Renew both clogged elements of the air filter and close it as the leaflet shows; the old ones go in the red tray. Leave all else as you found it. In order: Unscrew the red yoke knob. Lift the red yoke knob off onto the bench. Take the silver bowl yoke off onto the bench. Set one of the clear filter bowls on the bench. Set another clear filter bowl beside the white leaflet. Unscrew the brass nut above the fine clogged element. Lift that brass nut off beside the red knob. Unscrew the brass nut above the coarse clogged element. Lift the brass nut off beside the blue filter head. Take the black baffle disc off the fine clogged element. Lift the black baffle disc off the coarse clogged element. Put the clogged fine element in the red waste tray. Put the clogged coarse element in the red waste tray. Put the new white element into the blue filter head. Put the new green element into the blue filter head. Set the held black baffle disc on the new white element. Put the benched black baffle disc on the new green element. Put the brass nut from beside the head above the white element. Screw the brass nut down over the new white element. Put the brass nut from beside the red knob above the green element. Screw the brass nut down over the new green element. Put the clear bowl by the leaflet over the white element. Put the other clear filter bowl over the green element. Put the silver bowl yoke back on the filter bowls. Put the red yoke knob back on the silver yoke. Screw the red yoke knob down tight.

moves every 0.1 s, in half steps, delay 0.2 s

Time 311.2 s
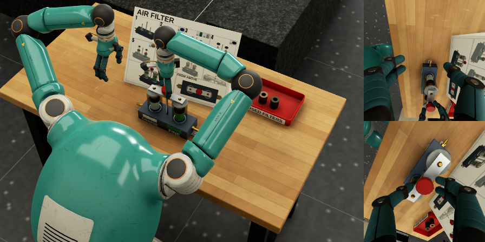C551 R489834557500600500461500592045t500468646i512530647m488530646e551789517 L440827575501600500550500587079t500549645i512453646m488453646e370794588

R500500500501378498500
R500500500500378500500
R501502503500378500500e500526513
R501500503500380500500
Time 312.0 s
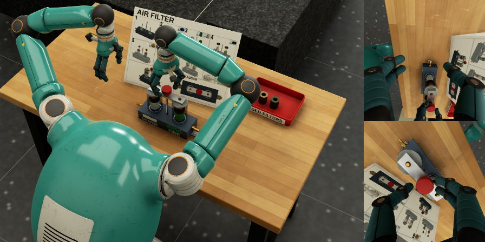C551 R489834558499600500418499443045t500468646i512530647m488530646e551798522 L440828575501600500550500587079t500549645i512453646m488453646e370794588

R500500500500384500500e501496498
R500500500500384500500t500507500i500493500m500494500e499506504
R500500500500384500500t500512500i500487500m500489500e500500500
R498500499500398500500t500512500m500489501
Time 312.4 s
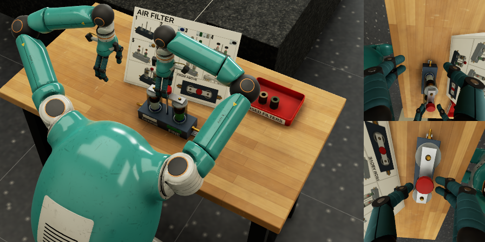C551 R489834558500600500489500401044t500469646i512530647m488530646e551798522 L440827575501600500550500587079t500549645i512453646m488453646e370794588

R498500499500442500500t500503499i500497499m500498500
R499500502500496500500t500514494i500489495m500491496
R500502500500558500500t500528486i500477490m500480491
R500500500500602500500t500537479i500469486m500471487
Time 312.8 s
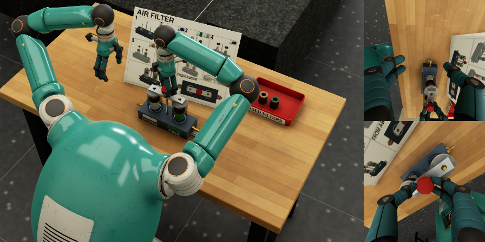C551 R489834558500600500544500410030t500476646i512523647m488523647e550799522 L440828575501600500550500587079t500549645i512453646m488453646e370794588

R500498500500618500500
R501498498500620500500i500469486m500472488e503472484
R501498498500622500500t500531485i500473489m500476491
R501498498500622500500t500529486i500475490m500478492e499468483
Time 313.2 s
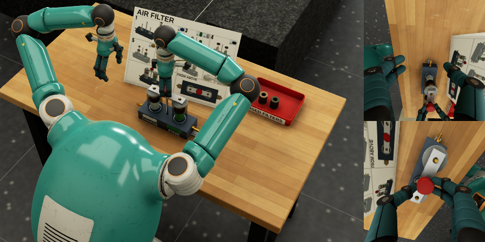C551 R489834558500600500474500403026t500479644i512522646m488522645e551794520 L440828575501600500550500587079t500549645i512453646m488453646e370794588

R501496498500620500500t500533483i500472488m500475490
R499498497500620500500t500536480i500469486m500472488
R499498497500622500500e495466482
R499498497500622500500t500534481i500471487m500473489
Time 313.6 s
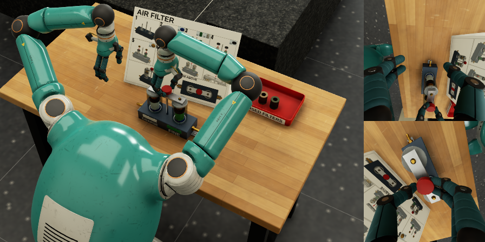C551 R490834558500600500408500460026t500479644i512521646m488522646e551789517 L440828575501600500550500587079t500549645i512453646m488453646e370794588

R499498497501622498500t500536479i500469486m500471487
R498498499501620498500e490468484
R496498499500620500500
R496498499500622500500e487464481
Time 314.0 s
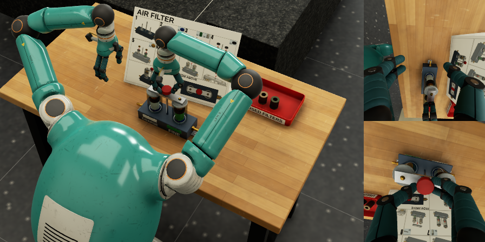C551 R490834557500600500412500547026t500479644i512521646m488521646e549782513 L440828575501600500550500587079t500549645i512453646m488453646e370794588

R496498499500622500500
R496498499500622500500e483464482
R496498501500622500500
R497498501500620500500
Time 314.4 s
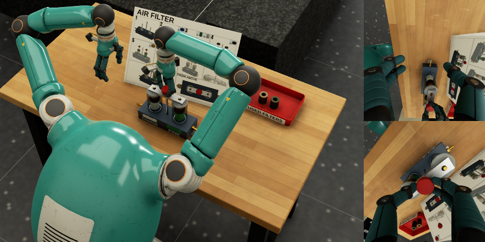C551 R489834557500600500481500598026t500479644i512521646m488521646e547774509 L440828575501600500550500587079t500549645i512453646m488453646e370794588

R497498501500618500500e478468483
R497498501500616500500
R497498501500616500500e491490495
R499498502500616500500t500528486i500476490m500478491e499500502
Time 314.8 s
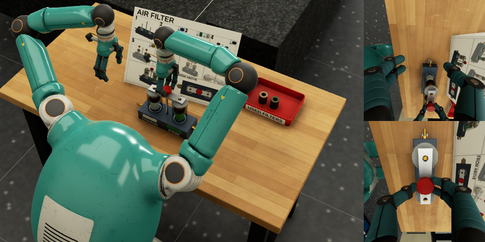C551 R489834557500600500564500577026t500479644i512521646m488521646e543768506 L440828575501600500550500587079t500549645i512453646m488453646e370794588

R499498502500616500500t500510497i500491498m500492498e499500502
R499498502500610500500t500499500i500501500m500501500
R499498502500572500500t500498500i500502500m500502500
R500498500500522500500t500497500i500503500m500503500e505506504
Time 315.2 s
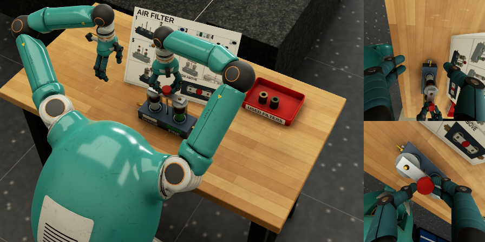C551 R489834557500600500600500503027t500478645i512522646m488522646e542767506 L440827575501600500550500587079t500549645i512453646m488453646e370794588

R500500500500458500500t500497500i500504500m500503500e530544524
R501502498500408500500t500494500i500507500m500506500
R502502501500386500500
R500500500500380500500t500496501i500503500
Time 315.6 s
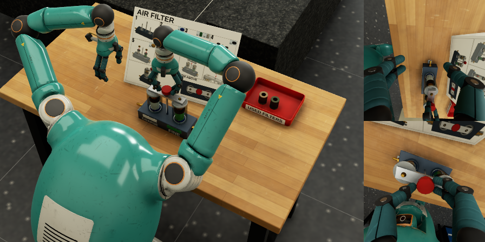C551 R488834557500600500600500504035t500474645i512526647m488526646e546773509 L440828575501600500550500587079t500549645i512453646m488453646e370794588

R501500498498380499500t500498501
R501500498498378499500e512530514
R502500501500380500500t500499500
R503500499500384500500e508520509
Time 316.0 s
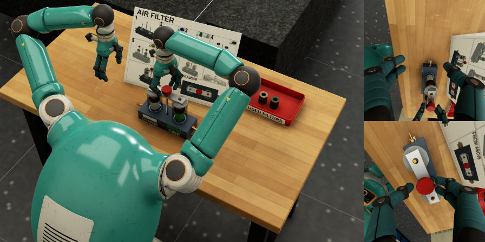C551 R489834557500600500560500580044t500469646i512530647m488530646e549781513 L440828575501600500550500587079t500549645i512453646m488453646e370794588

R503500499500384500500
R500500500500380500500e505522512
R499502502500378500500
R502500501500380500500
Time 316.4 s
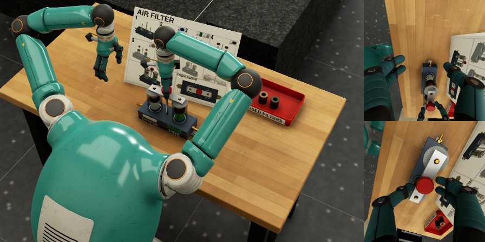C551 R489834557500600500478500597045t500468646i512530647m488531646e551786516 L440827575501600500550500587079t500549645i512453646m488453646e370794588

R502500501500380500500e503530516
R499500502500378500500
R499500502500378500500e500526515
R499502502501380498500
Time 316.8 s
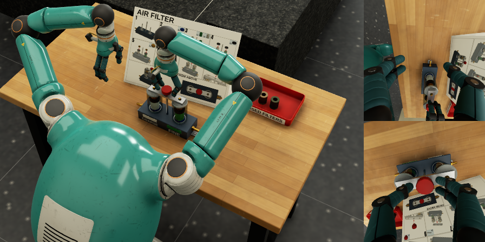C551 R489834557500600500410500543045t500468646i512530647m488531646e551793519 L440827575501600500550500587079t500549645i512453646m488453646e370794588

R499502502501382498500
R497502501500384500500e496518511
R499500502500384500500e497502503
R500498500500384500500e499504502
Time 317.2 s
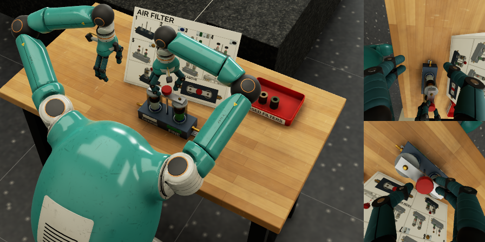C551 R489834558500600500409500458045t500468646i512530647m488531646e551798522 L440828575501600500550500587079t500549645i512453646m488453646e370794588

R498500499500384500500e498496499
R498500499500382500500t500501500i500499500e499492497
R498500499500380500500t500509500i500491500m500492500e497498501
R500500500500382500500t500512500i500488500m500489501e500500500
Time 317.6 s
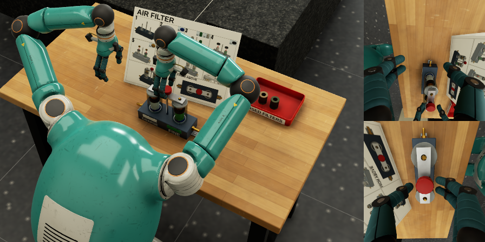C551 R489834558500600500473500404045t500468646i512530647m488531646e551797522 L440828575501600500550500587079t500549645i512453646m488453646e370794588

R500500500500410500500t500512500i500488500m500489501e499492497
R500500500500456500500t500505500i500498500m500495500
Rt500508497i500493498m500495498
Rt500523490i500481493m500483494
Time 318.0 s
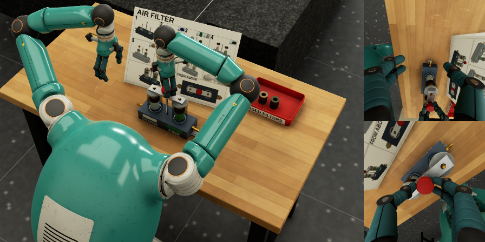C551 R489834558500600499544500410029t500477646i512523648m488523648e551797522 L440827575501600500550500587079t500549645i512453646m488453646e370794588

R500500500500500500500t500534481i500471487m500474488
R500500500500526500500t500537479i500469486m500471487e500474487
R500500500500574500500t500537478i500468485m500470486e501458477
R503498499502608501500t500537478
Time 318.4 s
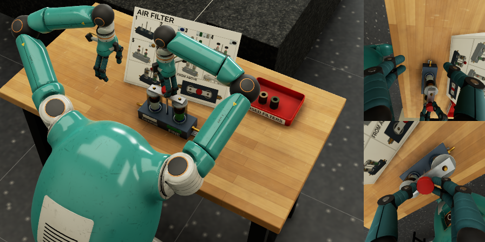C551 R489834558500600499544499410026t500479645i512522647m488521646e551795521 L440828575501600500550500587079t500549645i512453646m488453646e370794588

R503498499500620500500i500468485e500468481
R501498498500622500500
R501498498500622500500e495466482
R501498498500618500500
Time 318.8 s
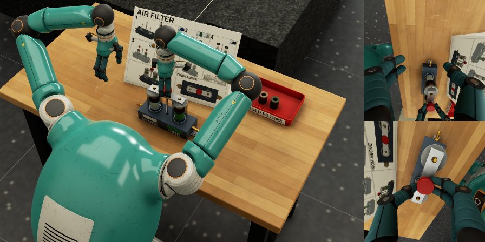C551 R489834558500600499467499405026t500479645i512522647m488521646e551788517 L440827575501600500550500587079t500549645i512453646m488453646e370794588

R499498497501616498500
R499498497501618498500
R499498497500620500500
R499498497500620500500e493472483
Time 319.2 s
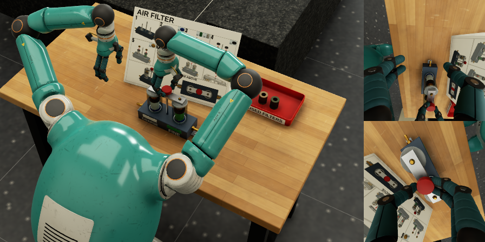C551 R490834558500600500407500464026t500479645i512522646m488521646e549782514 L440828575501600500550500587079t500549645i512453646m488453646e370794588

R497498497500620500500
R496498499500622500500e485464481
R496498499500622500500
R496498499501620498500
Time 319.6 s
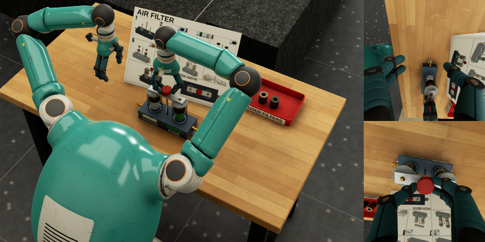C551 R490835557500600500414500550026t500479645i512522646m488521646e547776510 L440828575501600500550500587079t500549645i512453646m488453646e370794588

R496496501500620500500e478466483
R496496501500620500500
R496498501500618500500e488484492
R496498501500616500500e494494498
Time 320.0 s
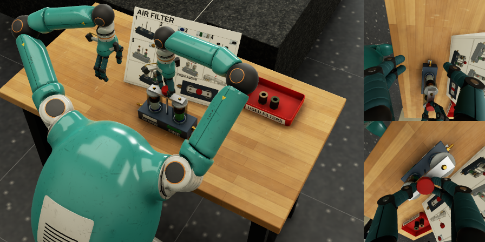C551 R489835557500600500485500599026t500479645i512522646m488521646e543769506 L440828575501600500550500587079t500549645i512453646m488453646e370794588

R497498503500616500500e499500502
R497498503500616500500e499502504
R497498503500616500500e497500501
R499498504500616500500t500528486i500477491m500478491e499502502
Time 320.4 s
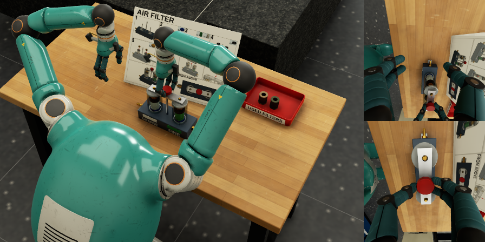C551 R489835557500600500565500576026t500479645i512522646m488521646e543768506 L440827575501600500550500587079t500549645i512453646m488453646e370794588

R499498504500618500500t500509497i500493498m500493498
R499498504500608500500t500499500i500501500m500501500
R499498502500566500500t500498500i500502500m500502500
R499498502500510500500t500497500i500503500m500503500e512514508
